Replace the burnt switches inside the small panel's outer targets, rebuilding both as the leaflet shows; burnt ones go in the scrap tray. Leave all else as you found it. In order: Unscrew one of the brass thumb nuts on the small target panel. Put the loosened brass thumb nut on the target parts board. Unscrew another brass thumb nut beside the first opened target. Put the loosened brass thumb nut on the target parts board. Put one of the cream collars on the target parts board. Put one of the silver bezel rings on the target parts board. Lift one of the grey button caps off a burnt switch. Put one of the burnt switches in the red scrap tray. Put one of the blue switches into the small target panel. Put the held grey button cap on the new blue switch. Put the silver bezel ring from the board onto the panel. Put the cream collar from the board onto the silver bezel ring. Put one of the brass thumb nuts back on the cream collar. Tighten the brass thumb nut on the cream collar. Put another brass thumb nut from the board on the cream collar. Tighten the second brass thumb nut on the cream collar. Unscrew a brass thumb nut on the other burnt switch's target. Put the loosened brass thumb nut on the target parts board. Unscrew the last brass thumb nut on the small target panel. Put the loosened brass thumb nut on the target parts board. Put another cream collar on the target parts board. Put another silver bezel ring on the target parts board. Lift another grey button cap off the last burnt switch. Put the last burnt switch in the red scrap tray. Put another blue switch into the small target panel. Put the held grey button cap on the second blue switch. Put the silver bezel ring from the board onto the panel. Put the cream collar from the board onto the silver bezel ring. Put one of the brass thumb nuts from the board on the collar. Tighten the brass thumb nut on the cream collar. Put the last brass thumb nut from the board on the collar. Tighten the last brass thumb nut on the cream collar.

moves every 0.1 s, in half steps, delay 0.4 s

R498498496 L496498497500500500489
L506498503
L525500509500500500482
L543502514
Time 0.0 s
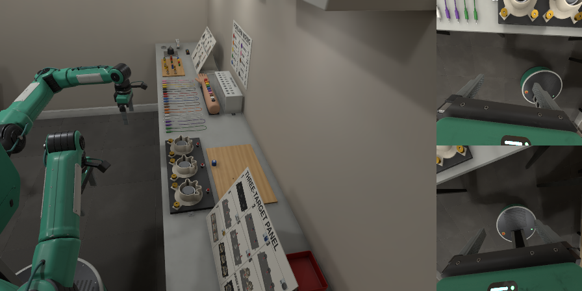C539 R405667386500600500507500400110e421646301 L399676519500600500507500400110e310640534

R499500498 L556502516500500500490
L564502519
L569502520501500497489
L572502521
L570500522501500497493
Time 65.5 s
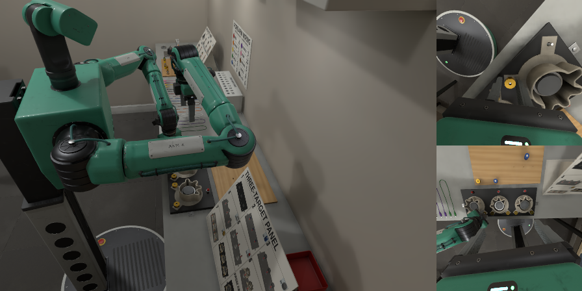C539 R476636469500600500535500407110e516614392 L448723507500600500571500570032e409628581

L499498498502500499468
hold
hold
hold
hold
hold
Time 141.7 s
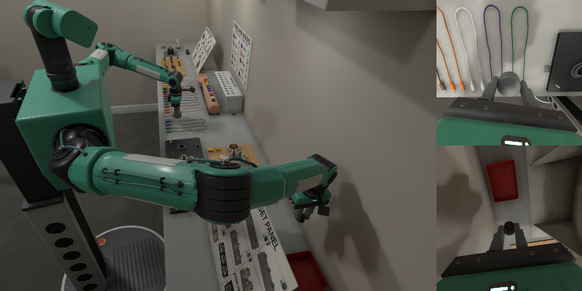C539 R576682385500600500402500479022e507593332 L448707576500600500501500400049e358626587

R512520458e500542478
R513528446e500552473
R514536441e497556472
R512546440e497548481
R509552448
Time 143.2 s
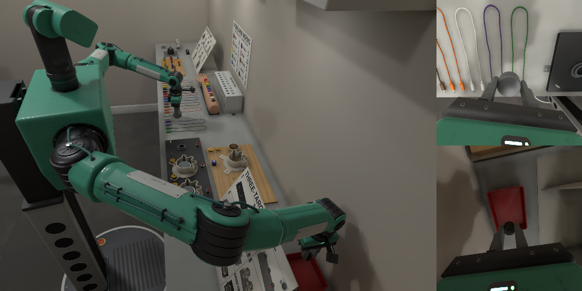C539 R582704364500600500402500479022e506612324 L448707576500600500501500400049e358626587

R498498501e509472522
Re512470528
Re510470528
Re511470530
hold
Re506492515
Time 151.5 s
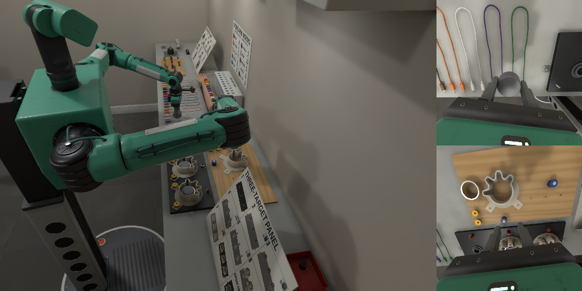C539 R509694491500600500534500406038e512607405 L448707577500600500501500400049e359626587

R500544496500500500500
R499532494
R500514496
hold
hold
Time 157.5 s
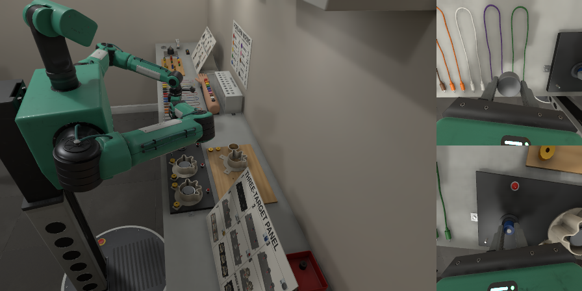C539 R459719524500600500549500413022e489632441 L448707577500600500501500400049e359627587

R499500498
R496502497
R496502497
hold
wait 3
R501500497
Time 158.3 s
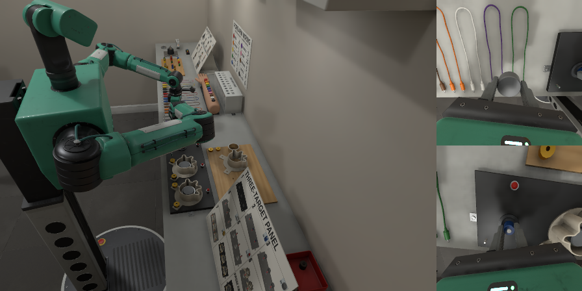C539 R459720523500600500549500413022e489633441 L448707577500600500501500400049e359627587

R501502497
R499504498
hold
R500500496
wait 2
R501500497
R501502497
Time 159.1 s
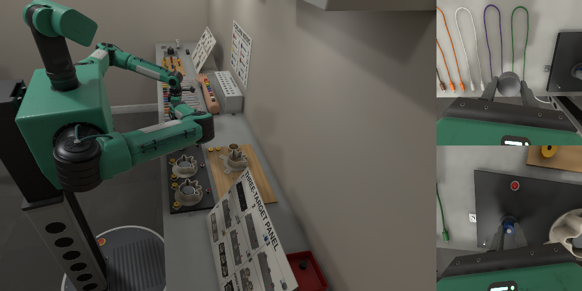C539 R459721524500600500549500413022e489633441 L448707577500600500501500400049e359627587

R499506498
R499506498
R499506498
R499508498
R499510498
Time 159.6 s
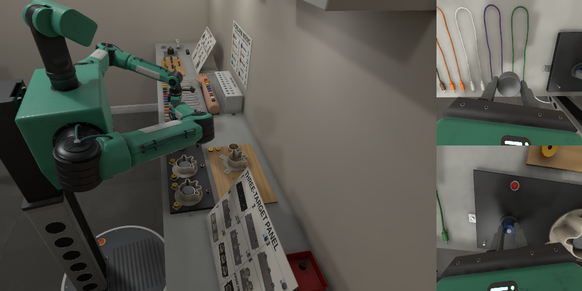C539 R459722523500600500549500413022e488634441 L448707577500600500501500400049e359627587

R498512496
hold
R500514496
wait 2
R498516496
R498518496
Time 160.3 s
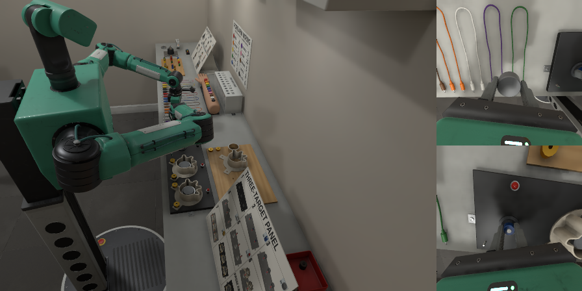C539 R459722523500600500549500413022e488634441 L448707576500600500501500400049e359627587

R498520496
hold
R499522498
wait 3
R499516498
R498512496
R498506496
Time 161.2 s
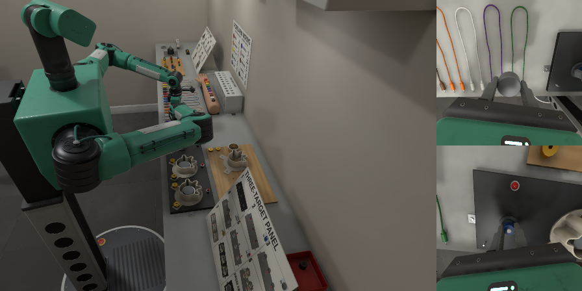C539 R459722523500600500549500413022e488634441 L448707576500600500501500400049e359627587

R498502496
R498500496
hold
hold
hold
R498498496
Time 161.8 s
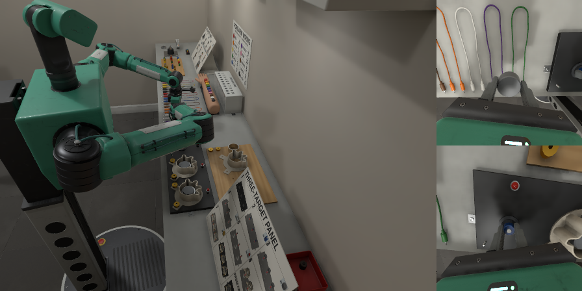C539 R459722523500600500549500413022e488634441 L448707577500600500501500400049e359627587

R498496496
hold
R501494497
hold
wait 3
R498500496
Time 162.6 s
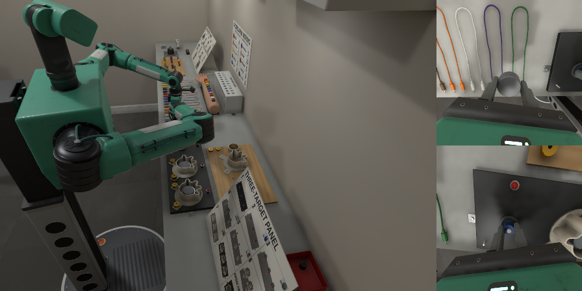C539 R459722523500600500549500413022e489634441 L448707577500600500501500400049e359627587

hold
hold
hold
R500500496500500500514
R500500496500500500509
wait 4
R501494497
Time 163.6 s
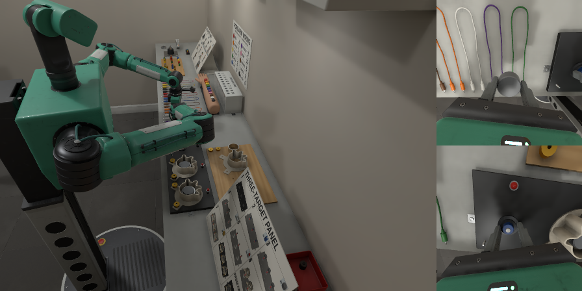C539 R459722523500600500549500413031e489634440 L448707576500600500501500400049e359627587

R502490499
R502490499
hold
hold
hold
R498498496500500500469
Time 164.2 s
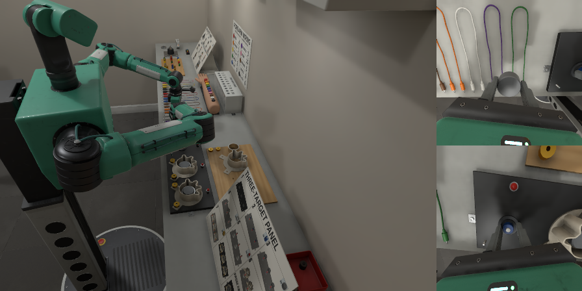C539 R460721523500600500549500413031e489633440 L448707576500600500501500400049e359627587

hold
hold
hold
hold
hold
R501502497
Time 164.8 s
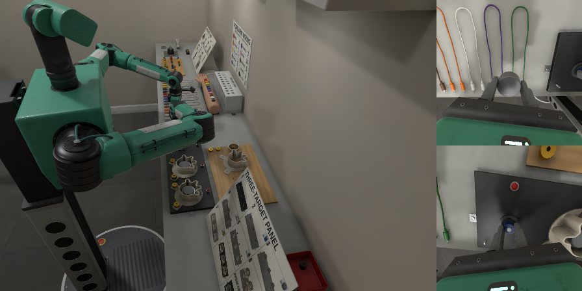C539 R459721523500600500549501413022e489633440 L448707577500600500501500400049e359627587

R501506497
R501508497
R501512497
R501514497
R501516497
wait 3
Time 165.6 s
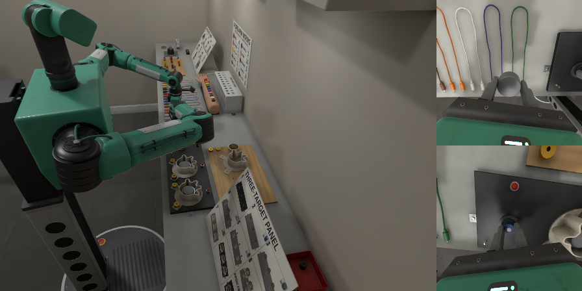C539 R459721524500600500549500413022e488633441 L448707576500600500501500400049e359627587

R501512497
R501510497
R503506496
R501502497
R501498497
R501496497
R501494497
hold
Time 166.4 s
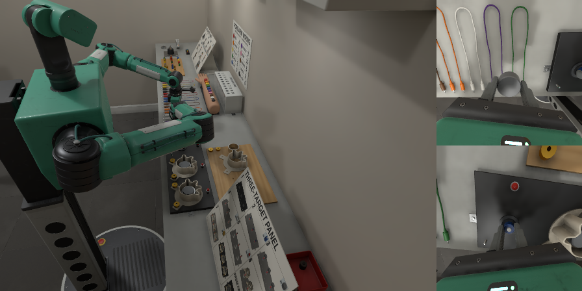C539 R459721524499600500549500413022e489634441 L448707576500600500501500400049e359627587

hold
R501496497
hold
hold
R501494497
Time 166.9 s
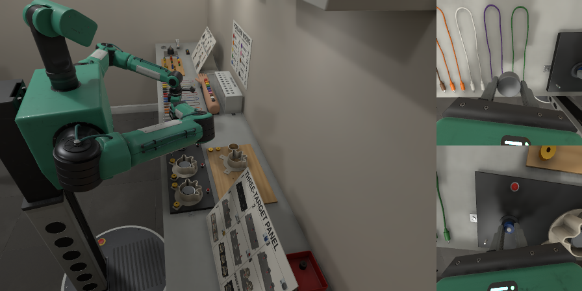C539 R459720524499600500549500413022e489633441 L448707577500600500501500400049e359627587

R501490497
R500488496
R500488496
R500488496
R501490497
R501492497
hold
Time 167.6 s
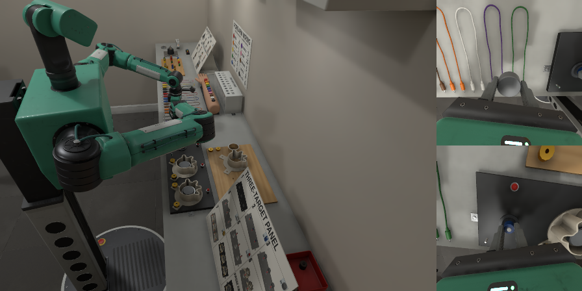C539 R459719524499600500549501413022e489632440 L448707577500600500501500400049e359627587

R496498497
hold
hold
hold
R499500498
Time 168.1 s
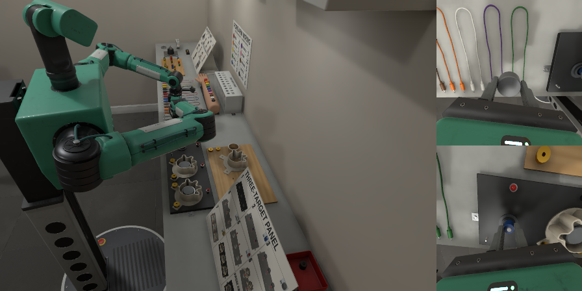C539 R460717523500600500549500413022e490631440 L448707576500600500501500400049e359627587

R497502499
R497504499
R497502499
hold
R498500496
hold
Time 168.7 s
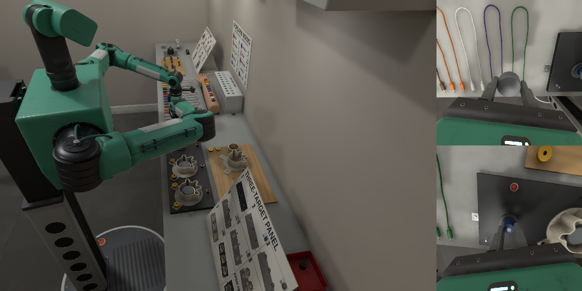C539 R459718524500600500549500413022e489631440 L448707576500600500501500400049e359627587

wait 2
R498500496
R499504498
R497506499
R497506499
R498508496
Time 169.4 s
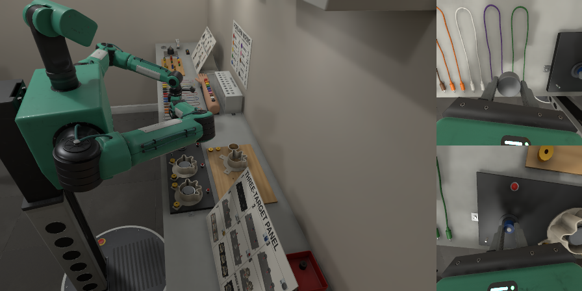C539 R459718524500600500549500413022e489632441 L448707577500600500501500400049e359627587

R500506496
R501504497
hold
hold
R501506497
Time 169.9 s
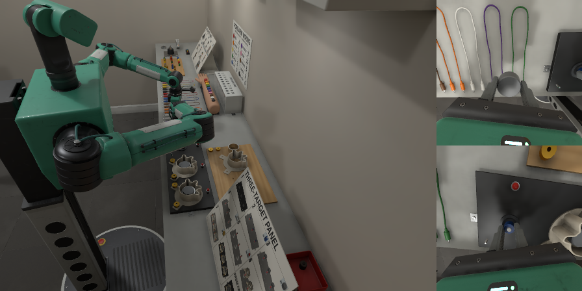C539 R459720524500600500549500413022e488633441 L448707577500600500501500400049e359627587

R499508498
R499510498
R499512498
R499514498
R499516498
hold
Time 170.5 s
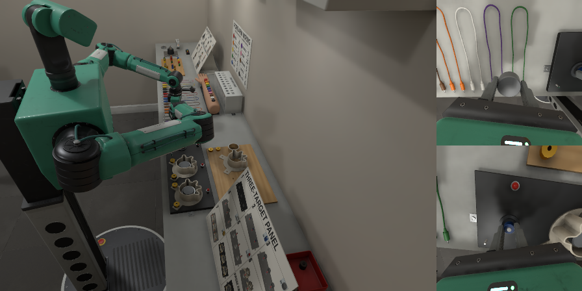C539 R459721524500600500549500413022e488634441 L448707576500600500501500400049e359627587

hold
hold
R499512498
R499510498
R499508498
R499506498
R498502496
R498500496
R498498496
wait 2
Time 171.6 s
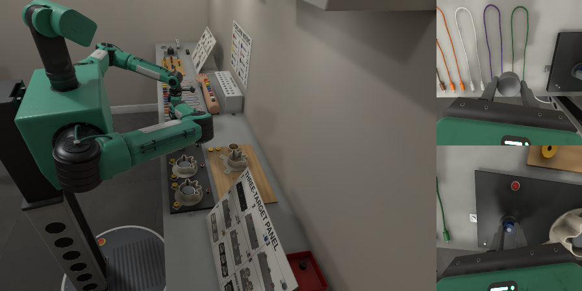C539 R459721524500600500549500413022e488634441 L448707576500600500501500400049e359627587

R499498498
R499498498500500500515
R499498498500500500514
hold
hold
hold
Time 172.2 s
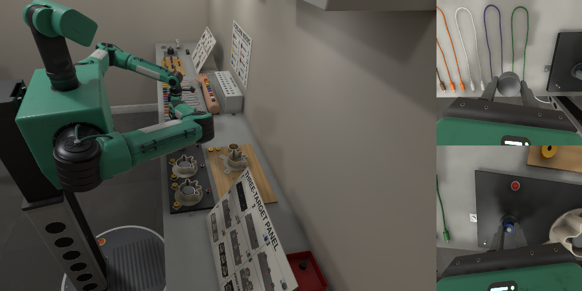C539 R459721524500600500549500413026e488633441 L448707577500600500501500400049e359627587

hold
R500482496
R500464496
R500448496
R498436496
R502420495
R503410489
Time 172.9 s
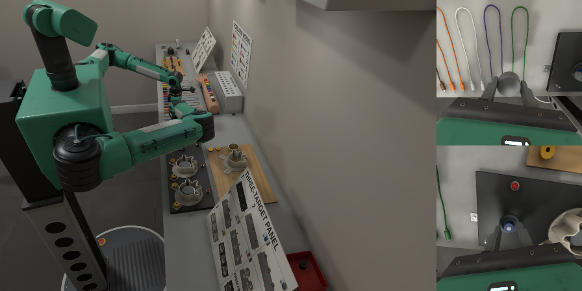C539 R459717524500600500549500413036e489631440 L448707577500600500501500400049e359627587

R508410471
R513414451
R516432431
R517450417
R522468403
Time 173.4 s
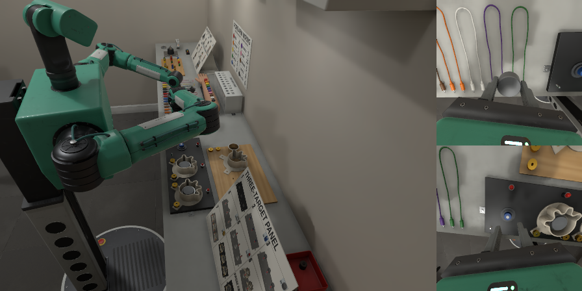C539 R460699522500600500549500413036e493622438 L448707577500600500501500400049e359627587

R526478394
R527484391
R528486393
R528490393
R529492395e527484405
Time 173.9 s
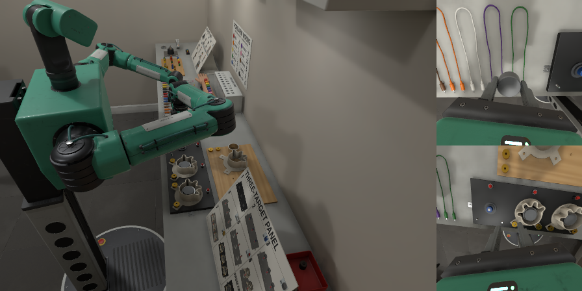C539 R465684502500600501549501413036e504610422 L448707576500600500501500400049e359627587

R529490395
R529490395
R522490396
R519490398
R522494394e499492390
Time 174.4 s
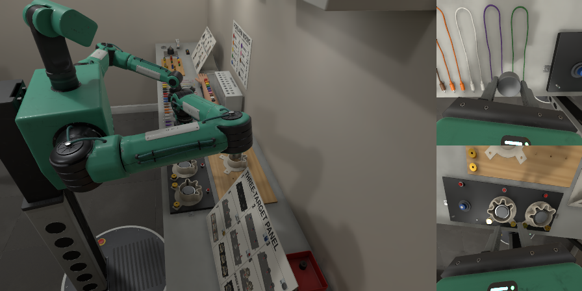C539 R473681474500600501549501413036e515605396 L448707576500600500501500400049e358627587

R530498392e493494382
R530496392e485498379
R527494391e477500377
R523496393e468504377
R522498394e458506380
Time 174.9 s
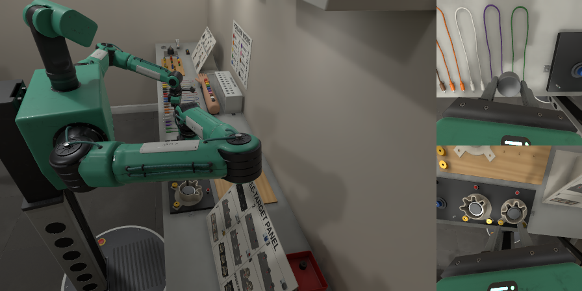C539 R480679444500600501549501413036e517602360 L448707576500600500501500400049e358627587

R519498393e448508378
R517496394e439510383
R514498393e429516381
R514500393e419520389
R515504395e412524395
